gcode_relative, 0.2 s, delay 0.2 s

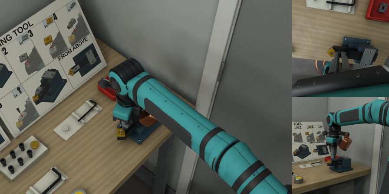R 464 -139 96, 0 0 -100, 19 -98 0, 9. Camera 47 561 1351, 27 -52 -81, -86 -51 5

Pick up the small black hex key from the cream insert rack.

G91 G1 X6.5 Y-0.5 Z9.5 A-0.2 B0.0 C2.3 S23.7
